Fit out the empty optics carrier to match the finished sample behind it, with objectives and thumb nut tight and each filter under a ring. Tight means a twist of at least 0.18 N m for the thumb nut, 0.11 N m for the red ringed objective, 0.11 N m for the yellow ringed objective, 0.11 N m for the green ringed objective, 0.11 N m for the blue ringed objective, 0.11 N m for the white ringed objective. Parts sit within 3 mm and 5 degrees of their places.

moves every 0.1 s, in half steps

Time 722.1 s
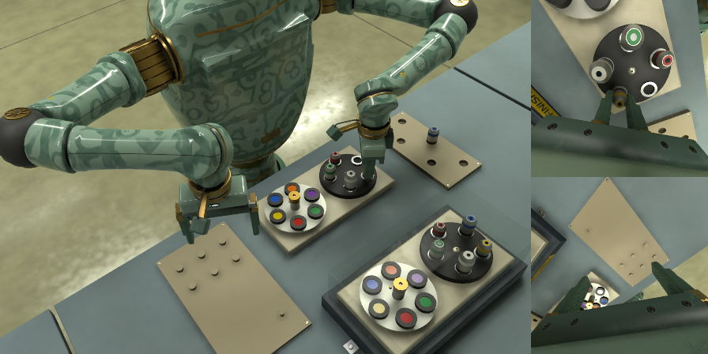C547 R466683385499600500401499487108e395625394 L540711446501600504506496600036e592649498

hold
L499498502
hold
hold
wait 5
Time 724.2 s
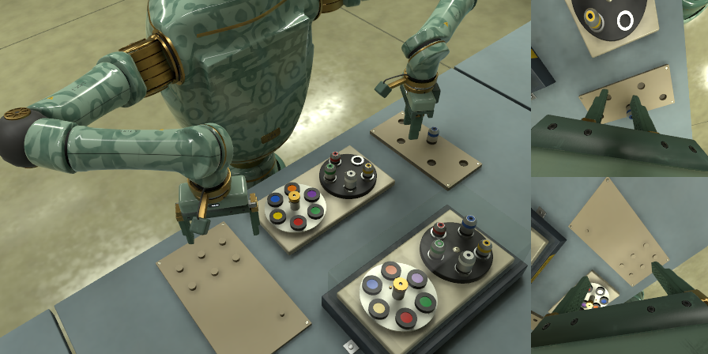C547 R466683385499600500401499487108e395625394 L568698466501600504495497600040e601642530

L578506556502492501500
L575508554500492500500
L563522547499494497500
L546538536501496498500
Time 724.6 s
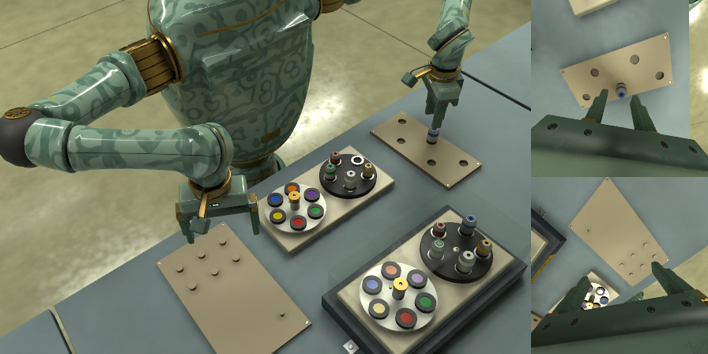C547 R466683385499600500401499487108e395625394 L583702477500600503490497599040e600644547

L526546519
L508546505500498500500
L500538500
L498530499
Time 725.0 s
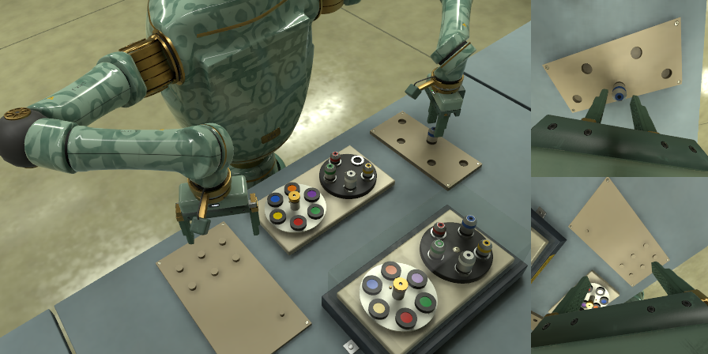C547 R466683385499600500401499487108e395625394 L585711478500600504489496599040e600648549

L500524500
L500518500
L500512500
L500506500
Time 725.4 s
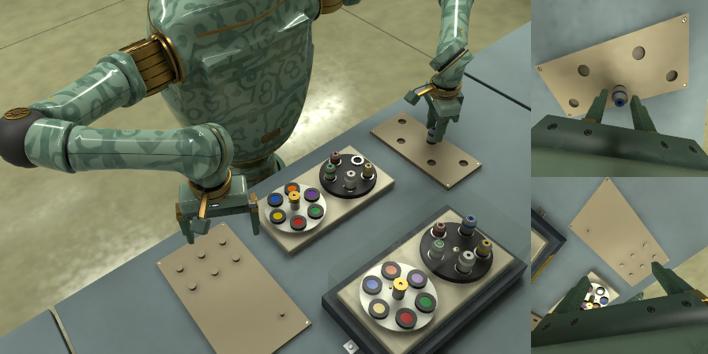C547 R466683385499600500401499487108e395625394 L585715478500600504489496599040e600650549

hold
L497500501
hold
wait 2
L500500500500500500493
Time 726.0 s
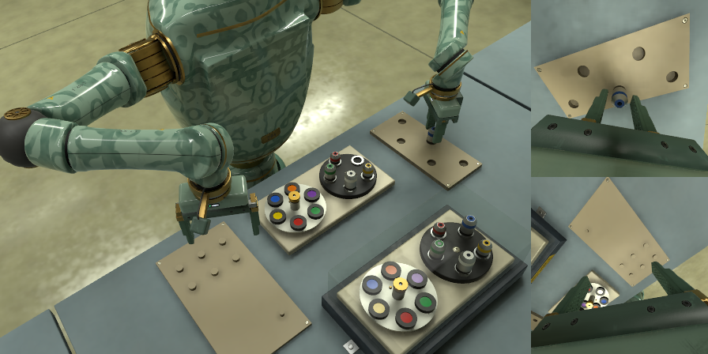C547 R466683385499600500401499487108e395625394 L585716478500600504489496599038e600650549

hold
L499498502500500500493
L499498502
L500500500500500500493
